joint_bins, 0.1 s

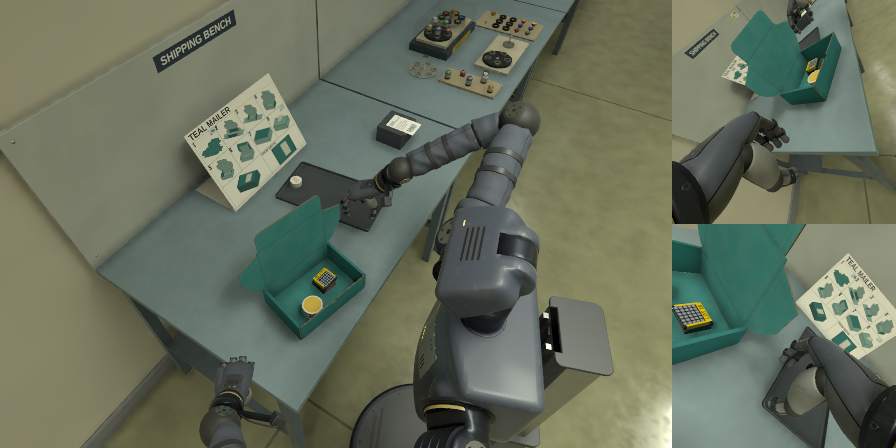R joints 38 121 -67 131 68 -23 38, 342 -463 123, 0 1 -100, 100 -6 0, 54, tips 15 12 125, 24 82 125, 6 82 125, -10 40 66, -21 39 59. L joints 122 40 -144 109 -13 18 98, 501 112 133, 14 -14 -98, -18 97 -17, 40, tips 14 -19 124, 21 -74 126, 4 -74 125, -13 -75 121, -27 -77 109. Torso joints 711. Base. Camera 214 411 1152, 14 -62 -77, -98 -22 -1

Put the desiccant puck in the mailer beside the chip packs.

131 117 133 117 121 111 149 145 128 128 128 128 128 128 128 128 128 128 128 128 128 128 128 128 128 128 128 128 128 128 106 128 128 128 128 128 128 128 128 128 128 128 128 128 128 128 128 128 128 128
